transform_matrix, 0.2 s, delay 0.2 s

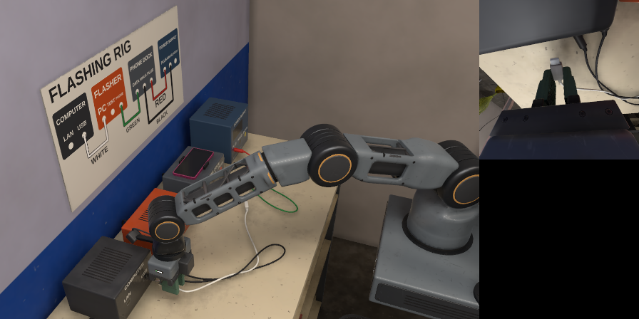R 589 328 53, 0 0 -100, 0 -100 0, 16. Base. Camera 207 938 871, 29 -77 -57, -94 -35 0
matrix: 1.000 0.004 0.000 0.589 0.004 -1.000 0.002 0.328 0.000 -0.002 -1.000 0.053; gripper: 0.016
base: 0.000 0.000 0.000

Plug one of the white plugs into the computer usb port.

matrix: 1.000 0.003 0.001 0.591 0.003 -1.000 0.004 0.328 0.001 -0.004 -1.000 0.053; gripper: 0.009
